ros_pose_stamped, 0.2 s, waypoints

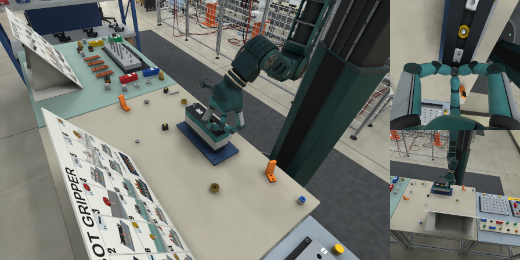R 371 190 108, 0 0 -100, -98 -18 0, 16, tips 0 -17 136, 14 8 136, -14 8 136. Base. Camera 539 657 551, -13 -72 -68, -99 15 4
pose: {position: {x: 0.3706, y: 0.1903, z: 0.1076}, orientation: {x: 0.767, y: -0.641, z: 0.002, w: 0.000}}
gripper: {position: 0.0159}
thumb: {thumb_x: 0.0000, thumb_y: -0.0170, thumb_z: 0.1361}
index: {index_x: 0.0136, index_y: 0.0078, index_z: 0.1357}
middle: {middle_x: -0.0139, middle_y: 0.0080, middle_z: 0.1359}
base: {forward: 0.0000, left: 0.0000, turn_left: 0.000}

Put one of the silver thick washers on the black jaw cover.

pose: {position: {x: 0.3714, y: 0.1905, z: 0.0992}, orientation: {x: 0.767, y: -0.642, z: 0.002, w: 0.000}}
gripper: {position: 0.0012}
thumb: {thumb_x: 0.0000, thumb_y: -0.0130, thumb_z: 0.1335}
index: {index_x: 0.0079, index_y: 0.0040, index_z: 0.1318}
middle: {middle_x: -0.0078, middle_y: 0.0040, middle_z: 0.1317}
base: {forward: 0.0002, left: 0.0000, turn_left: -0.001}
